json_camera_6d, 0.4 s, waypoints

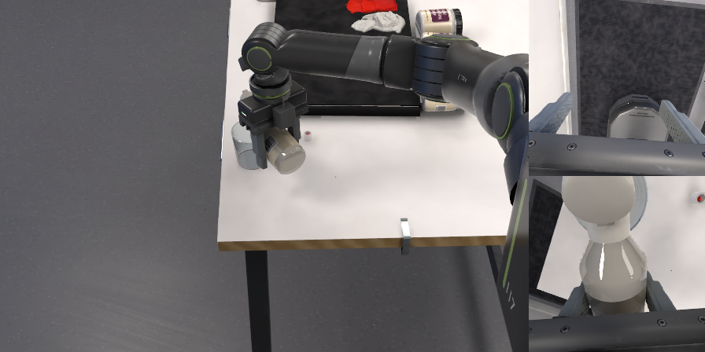R 24 -39 1538, 10 80 60, 84 -39 38, 57. L -229 561 904, 4 74 67, 0 -67 74, 110. Camera 1081, -3 -74 -67
{"right": {"position": [0.024, -0.039, 1.538], "rotation": [-0.536, -0.463, 0.706, 0.839, -0.388, 0.382], "gripper": 0.057}, "left": {"position": [-0.229, 0.561, 0.904], "rotation": [-0.999, 0.026, 0.025, 0.001, -0.669, 0.743], "gripper": 0.110}}

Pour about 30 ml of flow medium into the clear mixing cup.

{"right": {"position": [0.024, -0.040, 1.537], "rotation": [-0.535, -0.451, 0.715, 0.839, -0.387, 0.383], "gripper": 0.052}, "left": {"position": [-0.229, 0.561, 0.904], "rotation": [-0.999, 0.025, 0.024, 0.001, -0.670, 0.742], "gripper": 0.110}}
